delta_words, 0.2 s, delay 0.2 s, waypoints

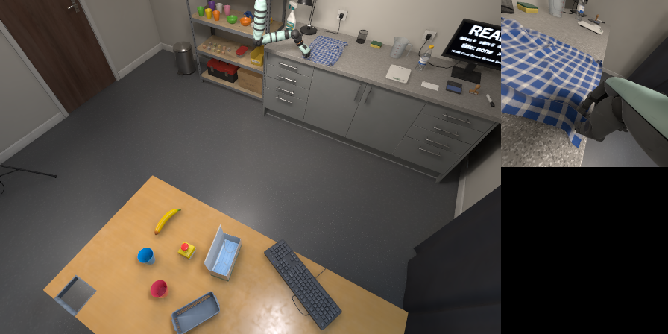R 495 1364 2250, 9 97 23, 84 5 -54, 5, tips 15 31 124, 21 58 126, 5 44 75, -11 40 67, -27 37 60. Base. Camera 1442, 0 80 59, 100 0 0

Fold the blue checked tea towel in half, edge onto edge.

R right 1 near 1 close 5t500506500i500491499m500500500r500500500l500500499 B500500500
